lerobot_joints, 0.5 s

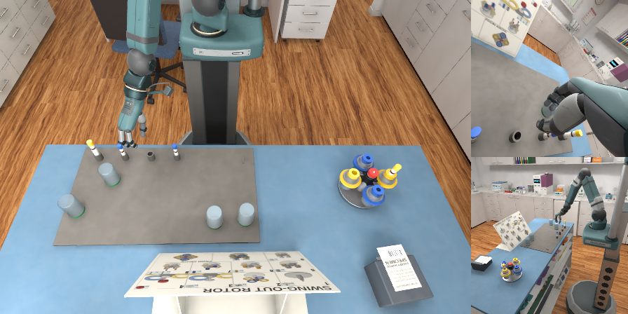R joints 28 26 129 -13 0, 492 -214 158, 1 0 -100, 88 -48 1, 30, tips 15 24 124, 21 69 126, 4 70 125. Torso joints 748. Base. Camera 1039 51 862, -56 5 -83, 2 100 4
{"j1.pos": 28.2, "j2.pos": 25.8, "j3.pos": 129.2, "j4.pos": -12.6, "j5.pos": 0.5, "grip.pos": 31, "thumb_x.pos": 15.2, "thumb_y.pos": 24.4, "thumb_z.pos": 124.3, "index_x.pos": 21.2, "index_y.pos": 69.4, "index_z.pos": 125.7, "middle_x.pos": 3.8, "middle_y.pos": 69.6, "middle_z.pos": 125.4, "t1.pos": 747.7, "forward.pos": 0.0, "left.pos": 0.0, "turn_left.pos": 0.0}

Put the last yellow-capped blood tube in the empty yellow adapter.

{"j1.pos": 40.9, "j2.pos": 32.8, "j3.pos": 117.4, "j4.pos": -7.4, "j5.pos": -0.1, "grip.pos": 31, "thumb_x.pos": 15.2, "thumb_y.pos": 23.8, "thumb_z.pos": 124.2, "index_x.pos": 21.2, "index_y.pos": 70.2, "index_z.pos": 125.6, "middle_x.pos": 3.8, "middle_y.pos": 69.7, "middle_z.pos": 125.3, "t1.pos": 747.7, "forward.pos": 0.0, "left.pos": 0.0, "turn_left.pos": 0.0}
